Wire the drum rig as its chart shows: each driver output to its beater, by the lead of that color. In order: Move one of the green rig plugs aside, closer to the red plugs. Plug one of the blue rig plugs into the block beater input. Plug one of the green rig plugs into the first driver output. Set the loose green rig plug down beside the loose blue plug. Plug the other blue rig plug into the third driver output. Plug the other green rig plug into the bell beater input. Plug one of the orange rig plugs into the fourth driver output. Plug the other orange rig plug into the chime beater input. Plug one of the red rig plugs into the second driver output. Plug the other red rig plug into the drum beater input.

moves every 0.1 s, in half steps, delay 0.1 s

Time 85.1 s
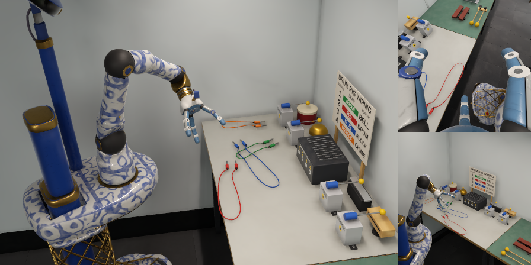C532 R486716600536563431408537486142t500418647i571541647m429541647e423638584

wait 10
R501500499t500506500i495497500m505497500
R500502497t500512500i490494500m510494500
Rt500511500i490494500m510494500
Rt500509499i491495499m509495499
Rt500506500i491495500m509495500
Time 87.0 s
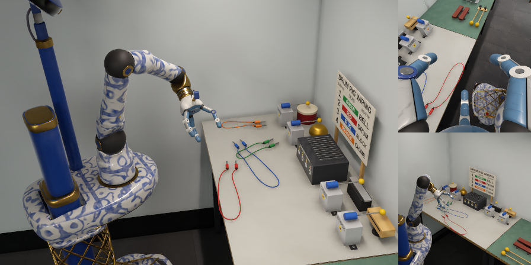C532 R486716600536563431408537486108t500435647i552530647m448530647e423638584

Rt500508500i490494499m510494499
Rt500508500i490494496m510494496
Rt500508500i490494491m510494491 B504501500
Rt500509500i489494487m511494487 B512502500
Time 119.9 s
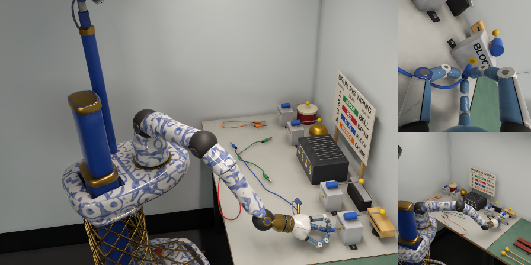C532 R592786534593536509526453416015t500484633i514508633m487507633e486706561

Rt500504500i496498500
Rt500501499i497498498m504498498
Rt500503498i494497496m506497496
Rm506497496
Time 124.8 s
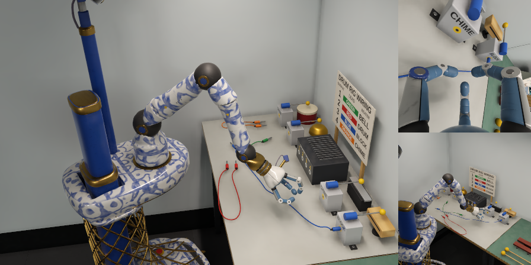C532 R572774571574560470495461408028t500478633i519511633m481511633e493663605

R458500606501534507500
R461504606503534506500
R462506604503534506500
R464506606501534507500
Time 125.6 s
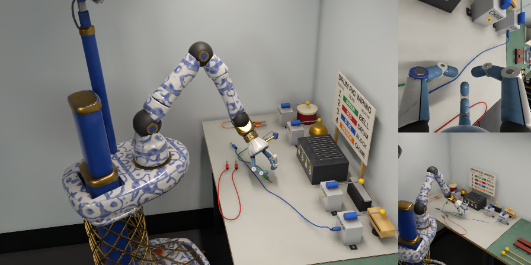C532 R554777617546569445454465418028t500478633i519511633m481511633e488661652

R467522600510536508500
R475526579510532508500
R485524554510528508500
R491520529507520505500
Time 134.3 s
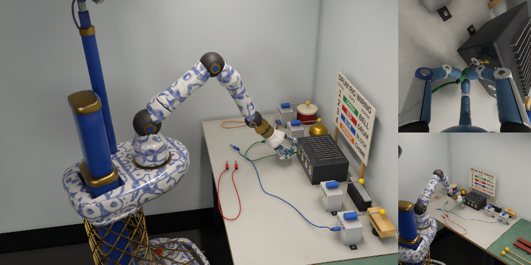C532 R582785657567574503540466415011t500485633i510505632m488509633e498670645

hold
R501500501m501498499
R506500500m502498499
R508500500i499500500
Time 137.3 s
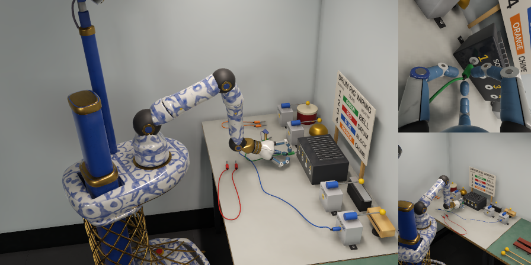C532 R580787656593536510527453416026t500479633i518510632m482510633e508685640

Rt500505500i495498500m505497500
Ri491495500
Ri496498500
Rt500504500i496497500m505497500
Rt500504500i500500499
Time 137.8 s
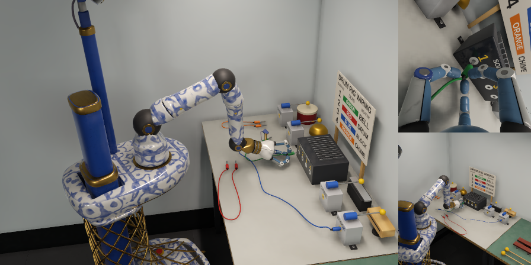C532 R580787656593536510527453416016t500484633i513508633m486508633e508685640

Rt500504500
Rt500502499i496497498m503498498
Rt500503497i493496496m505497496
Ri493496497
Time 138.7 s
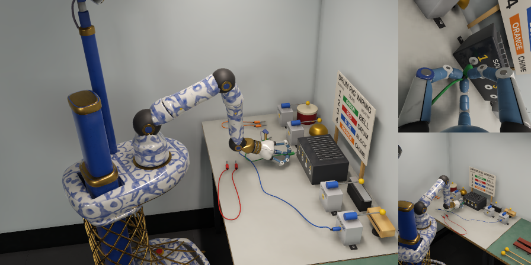C532 R580787656593536510527453416010t500487632i513507633m490505632e508685640

R502494496
R504492496t500503498i493496496m506498497
R507494499t500504498i492496495m507497496
R511498501i492495495
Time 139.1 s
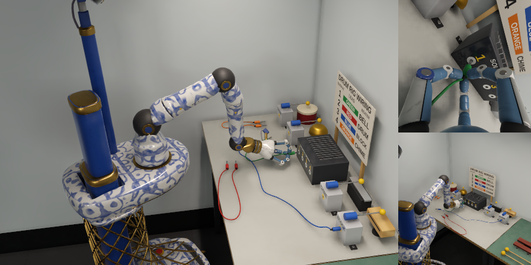C532 R580785656593536510527453416009t500487632i512507633m489505632e507684639

R514498501t500505497i491495494m508497495
Rm509496494
Rt500504498i492496495m507497496
R510500502t500505497i492495494m508497495
Ri491495494m509496495
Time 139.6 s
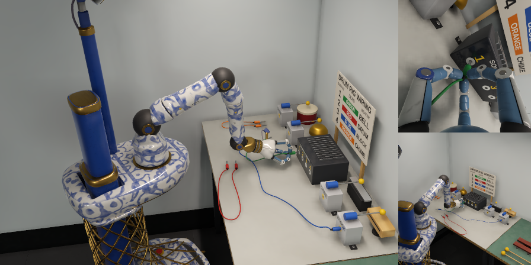C532 R581785656593536510527453416009t500487632i512507633m489505632e507684639

R508500500t500506497i490494494m510496494
R503500500
Rt500507496i489494492m511495493
R506500500t500508495i488493491m512495492
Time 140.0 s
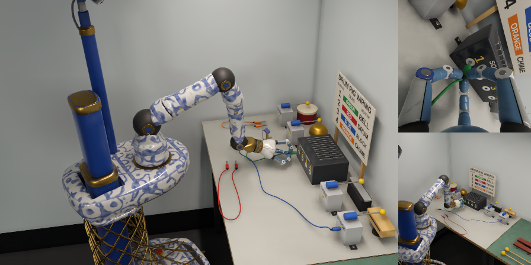C532 R582785656593536510527453416009t500487632i512506633m489505632e507684639

R507500502
Rt500509494i487493490m513494490
Ri486492489
Rt500510494i485492489m514493490
hold
R508500500
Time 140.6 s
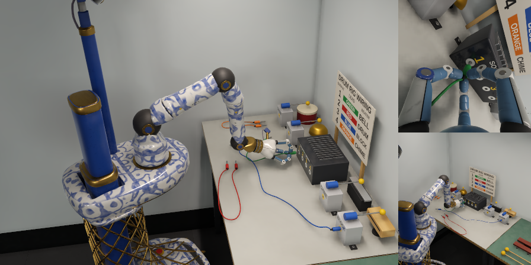C532 R582785656593536510527453416009t500487632i511506633m489505632e507684639

R517500501i486492489
R523500501t500509494m514494490
R530498503i486492490
R532500503
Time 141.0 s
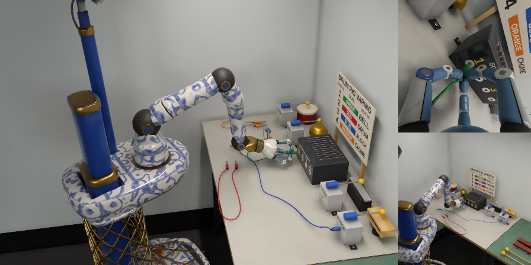C532 R583785656593536510527453416009t500487632i511507632m489505632e507684639

R532500503t500511493i484491488m516493488
R523500501i484491487m516492488
Rt500512493m517492488
Ri483490487
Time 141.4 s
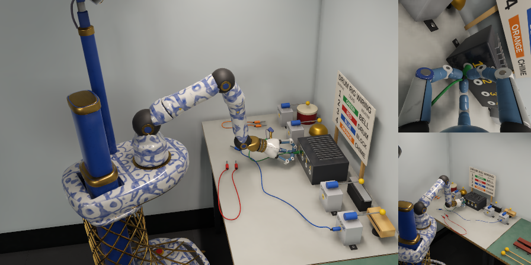C532 R586785656593536510527453416009t500487631i511506632m489504632e508685639

Rt500513492i482490486m518492486
hold
R514502501
R506502500
R500502500
R497502500
R497502500t500511493i484491487m516492488
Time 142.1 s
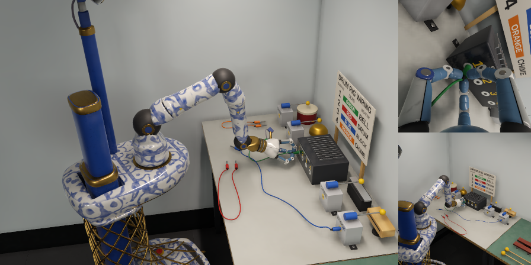C532 R586785656593536510527453416009t500487632i511507633m489505632e508685639

Rt500505496i491495493m509496493
R497502500t500499499i499499498m500501498
Rt500496500i503501500m497503500
Rt500496501m496504500
Rt500497501i503502500
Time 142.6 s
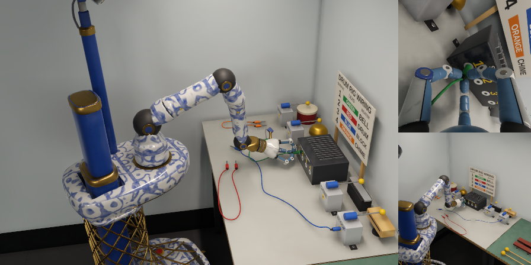C532 R585785657593536510527453416012t500485632i512507632m488506632e508685639

R497496500t500494500i505503500m495503500
R493492498500500503500t500494500i505503500m495503500
R487482498498500510500
R483468496498500518500
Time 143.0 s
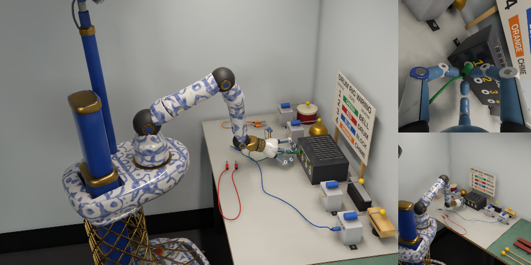C532 R584785656592537510527454416023t500480633i517510632m484510632e507684639

R472460501497496524500
R460462509498490521500
R451468526496482520500
R445476544496474520500
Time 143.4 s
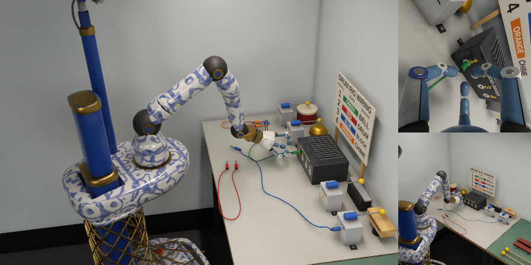C532 R577777658585551513539457419028t500478633i519511633m481511632e500671637

R443484559496470517500
R446492568496468517500
R448500574494468517500
R452508576494466517500
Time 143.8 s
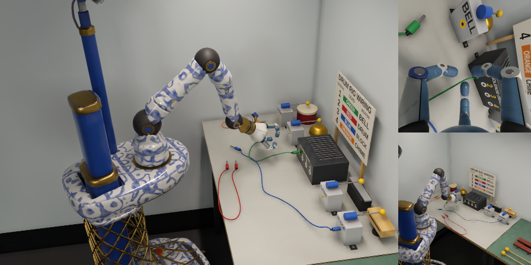C532 R565775671574561528560460431028t500478633i519511633m481511632e493662636

R457514574494466517500
R460520572492468515500
R467526562492470515500
R478530547491474514500
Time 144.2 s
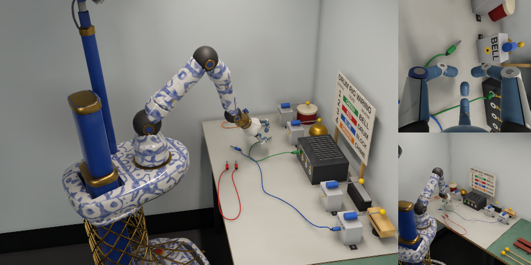C532 R557778685561569539576463447028t500478633i519511633m481511632e492661638

R489526526492482512500
R494520514494490508500
R497512506498494504500
hold
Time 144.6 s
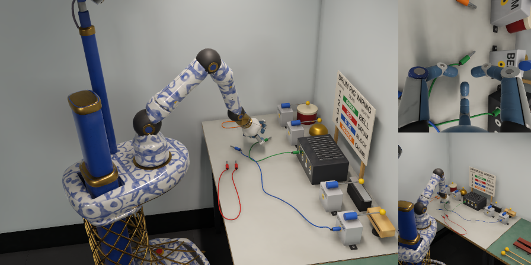C532 R553784692549577542586467460028t500478633i519511633m481511632e494664640

hold
hold
R511508512500504500500
R523518525500508500500
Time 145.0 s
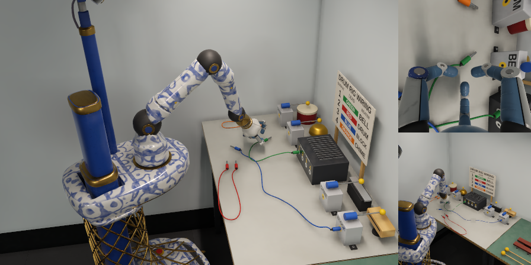C532 R553784692548577543586468461028t500478633i519511633m481511632e495665639

R530522533499508501500
R528522531500508500500
R520526519499506499500
R512528511
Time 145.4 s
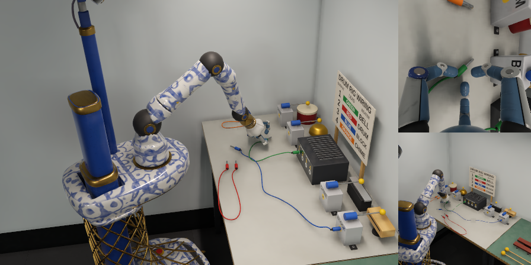C532 R559789699550577540584468456028t500478633i519511633m481511632e497670646

R505524506
R501518501
R500512500
hold
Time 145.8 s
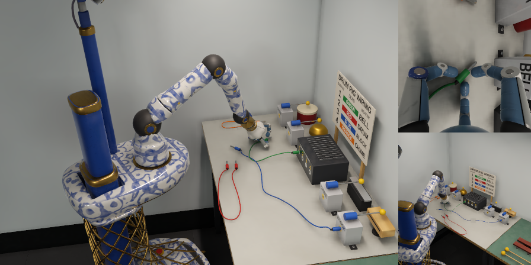C532 R560793700551577539584468456027t500478632i519511633m481511632e499674649

hold
R499508499t500503501i498499500m501498501
Rt500505501i496498500m503497501
hold
R501506499t500504500i496498500m504497500
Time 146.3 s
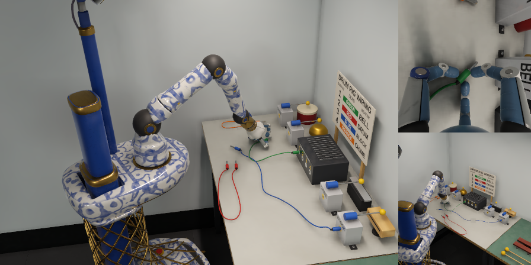C532 R560794700550577539584468455024t500481632i517510633m483511633e499674649

Rt500499500i499500500m500499500
Rt500501499i497498498m503497498
Rt500504498i494496496m505496496
Rt500505497i493496495m507495495
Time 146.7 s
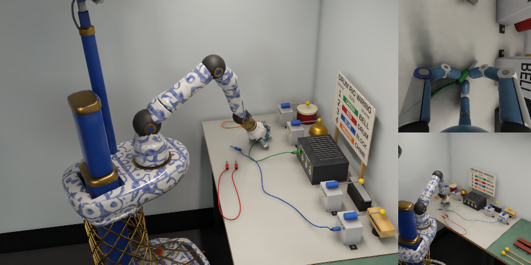C532 R560794700550577539584468455017t500484632i514509632m486509632e499674649

R501504499t500504498i495497497
R501502499t500505498i497498499m505495497
R500496497m504494497
R499486496
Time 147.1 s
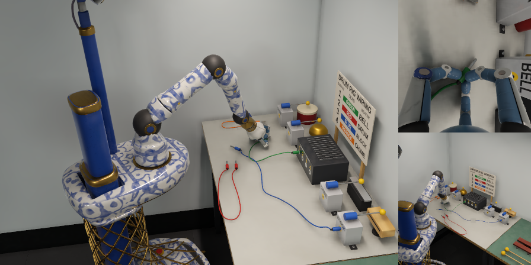C532 R560794700550577539584468455010t500485631i508505628m489509631e499674649

R496474496t500504498i500500501m503494497
R494464497t500503498i502501501m502495498
R494462497m501495498
R495464494
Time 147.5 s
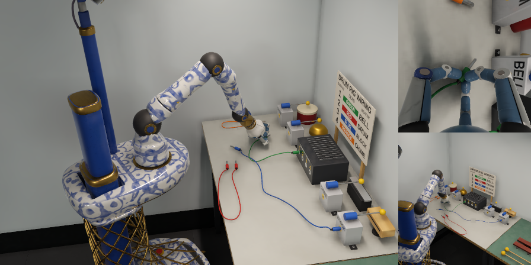C532 R559789699551577539583468456009t500485632i508504629m489509632e497670648

R496478496t500502498i501501501m500496498
Rt500502499i501501502m500496499
Ri501501501
hold
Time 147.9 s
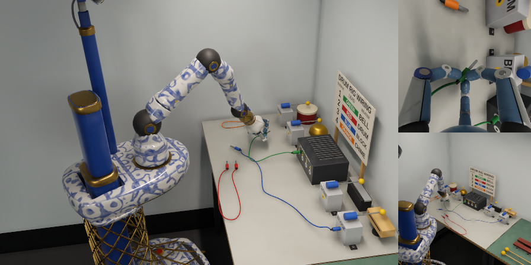C532 R558784698551577539583467456012t500485632i510506630m487508632e495667647

Rm502497498
R496496501500498500500
R477478502500492503500
R455460501500482503500
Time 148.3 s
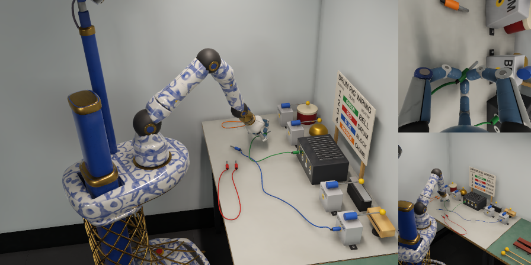C532 R558784699550577539584468456012t500485632i510506631m487508632e494666647

R445454501497472506500m503497498
R445458501495466507500t500503498i499499499m504497497
R449466500493462507500i498499499
R452474500493460507500m505496496
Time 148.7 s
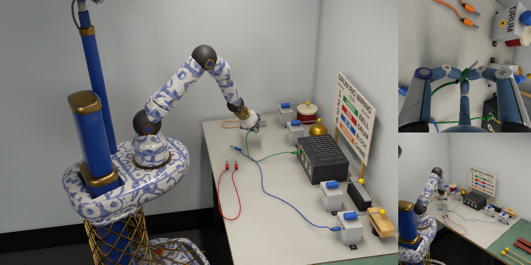C532 R549777699543579545590469469012t500485632i510506631m487508632e491659637

R453482499494460505500t500504497i498498498m505495496
R453490496497460506500t500505497i498498498
R451496493500458503500i498499499m505495496
R448500490501460501500
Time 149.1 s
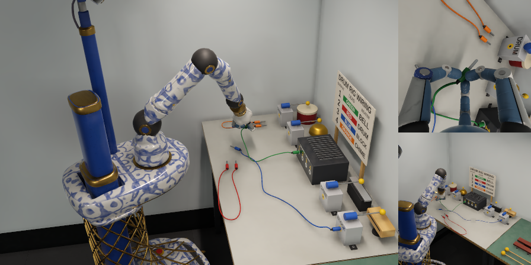C532 R537772699525583550596471500010t500485632i509505629m488508632e491659624

R443508487504460502500m505494496
R438516486507460502500
R437524481508460500500
R433530480510462502500i500501501m505494495
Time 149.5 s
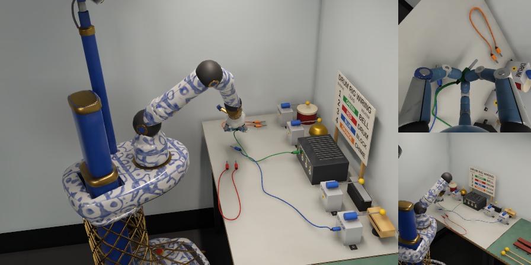C532 R525774696510582556592471526010t500485632i508505629m488508632e495665609

R425542476510462502500e526576425
R423552475511464501500e525584432
R433556477510470502500e521576451
R446552482506478503500t500504497i501501501m504494496e518558473
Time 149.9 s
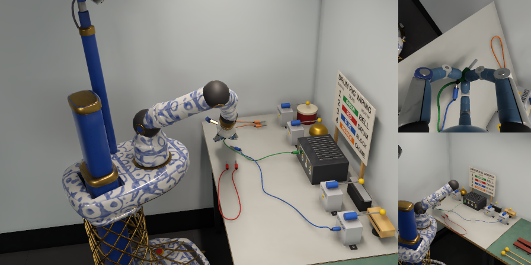C532 R509783691494578562582468548010t500485632i508505629m488508632e500679594

R464540487501486501500
R481524491
R492514497i502501502m503494496
R497510500t500502499m502496498
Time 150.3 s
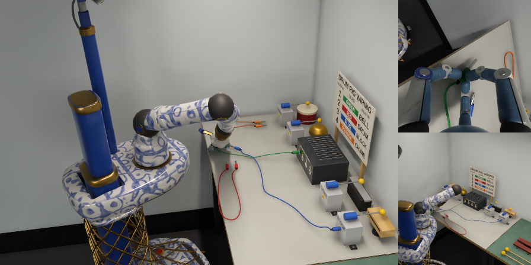C532 R501792688486577563576468556010t500485632i509506630m488509632e503687591

Rt500501499i500500501m501499499
Rt500499500i499500499m499500500
Ri500500499m499501500
Rt500498500i501501499m498501500
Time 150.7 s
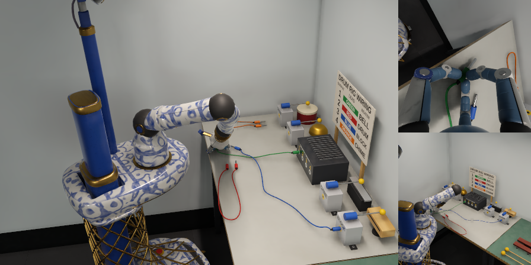C532 R500793688486577563576468556011t500485632i510506631m488509632e504688592

Rt500497500i503501500m497501500
Rt500494500i507504501m495502500
Ri507504501m495502500
Ri506503502m496501500
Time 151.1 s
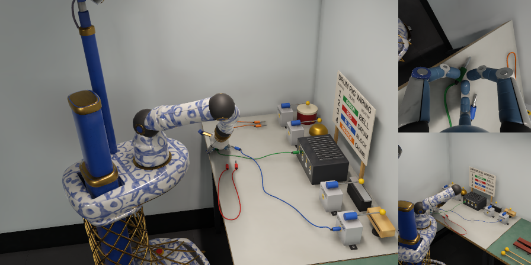C532 R500793688486577563576468556018t500481632i512507630m485510632e504688592

Ri504502502
R500498500
R500488500t500500501
R500476497500498500500
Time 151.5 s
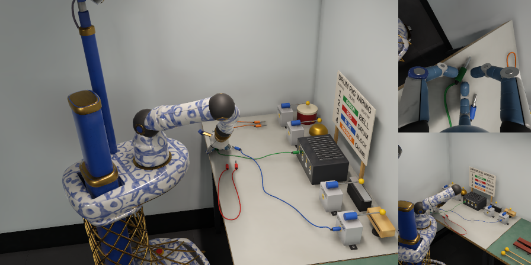C532 R500793688486577563576468556027t500478632i518511632m481511632e504688592

R503462489i501500500
R506454483
R503468489
R502488496
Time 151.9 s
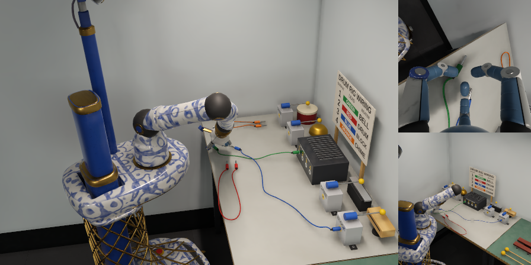C532 R501786686486577562576468557028t500478633i519511632m481511632e500684587

hold
hold
R516486485500492500500
R534474472500482500500
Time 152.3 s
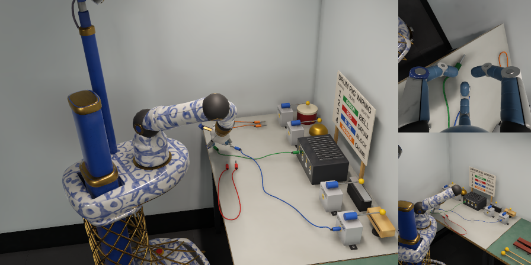C532 R501784686486577562576468557028t500478633i519511632m481511632e499684585

R554472470500472500500
R569480478500468500500
R579488485500466500500
R580496490500466500500e533564521
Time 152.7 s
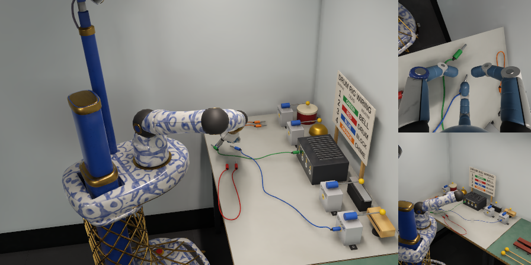C532 R511779680475577559565468569028t500478633i519511632m481511632e498694577

R577506495500466500500
R572514499499466499500
R561520502499470499500
R545524502499474499500
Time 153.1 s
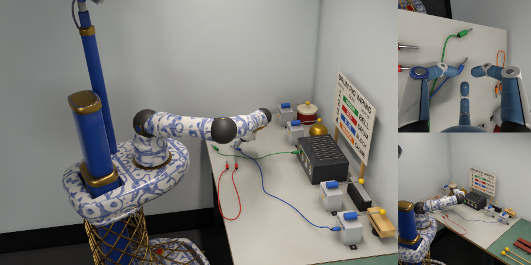C532 R527779678462577551546468583028t500478633i519511632m481511632e505706583

R527524503499482499500
R511520503499490499500
R501512501
hold
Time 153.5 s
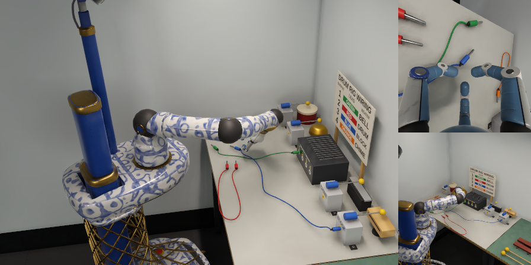C532 R533784678455577545534468588028t500478633i519511632m481511632e509712592

hold
hold
R485508511500494500500
R471518521499490499500
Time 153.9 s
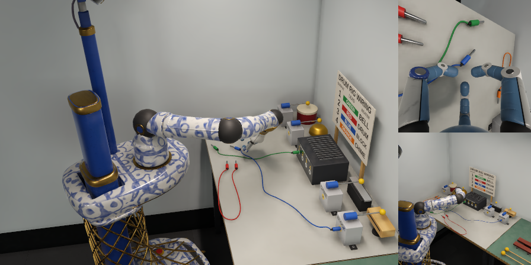C532 R533785678455577545534468589028t500478633i519511632m481511632e510712592

R465524527499488499500
R468524524499488499500
R475526517
R485528511e504520507
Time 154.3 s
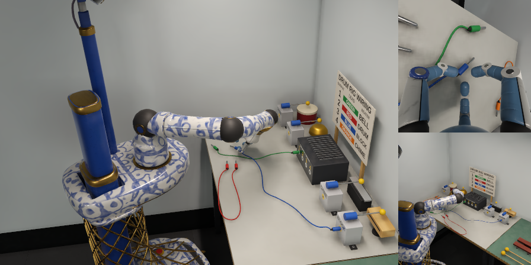C532 R527788682453578541527469591028t500478633i519511632m481511632e511713595

R494524505500500500500e501522501
R499518501
R500510500
R500506500
